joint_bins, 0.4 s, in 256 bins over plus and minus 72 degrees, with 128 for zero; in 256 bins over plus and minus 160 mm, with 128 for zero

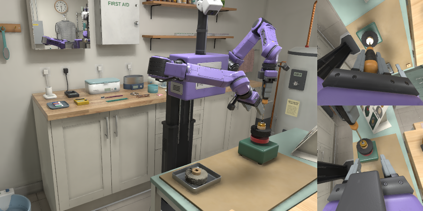R joints 109 51 69 108 -32 -55 -36, 485 -56 308, 1 71 -71, 100 -2 0, 60. L joints 150 15 42 103 -12 -78 -57, 453 72 359, 2 1 -100, 78 -63 1, 30. Torso joints 808. Base. Camera 1137 -1088 657, -77 56 -29, 58 81 2

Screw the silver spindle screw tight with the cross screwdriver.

128 128 128 128 128 128 128 162 120 135 137 127 120 121 96 57 128 128 128 128
